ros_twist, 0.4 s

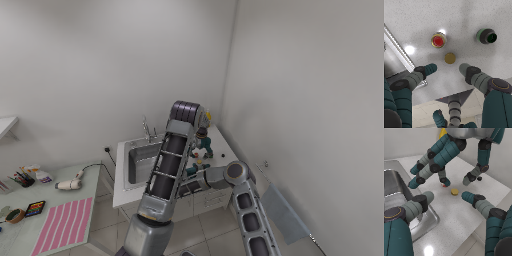R 639 389 122, 94 5 -34, 10 -98 15, 71, tips 0 -51 232, 37 164 207, 0 48 235, -37 164 207. L 774 357 82, -1 4 -100, 34 -94 -4, 56, tips 0 44 232, 37 -164 207, 0 -41 234, -37 -164 206. Camera 53 44 1055, 67 35 -65, 46 -89 0

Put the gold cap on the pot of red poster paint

right_twist: {linear: {x: 0.001, y: 0.002, z: -0.001}, angular: {x: 0.00, y: 0.00, z: 0.00}}
right_gripper: {position: 0.071}
right_thumb: {thumb_x: 0.000, thumb_y: 0.000, thumb_z: 0.000}
right_index: {index_x: 0.000, index_y: 0.000, index_z: 0.000}
right_middle: {middle_x: 0.000, middle_y: 0.000, middle_z: 0.000}
right_ring: {ring_x: 0.000, ring_y: 0.000, ring_z: 0.000}
left_twist: {linear: {x: 0.001, y: -0.005, z: -0.018}, angular: {x: 0.00, y: 0.00, z: 0.00}}
left_gripper: {position: 0.055}
left_thumb: {thumb_x: 0.000, thumb_y: -0.002, thumb_z: 0.000}
left_index: {index_x: 0.000, index_y: 0.000, index_z: 0.000}
left_middle: {middle_x: 0.000, middle_y: 0.004, middle_z: 0.000}
left_ring: {ring_x: 0.000, ring_y: 0.000, ring_z: 0.000}
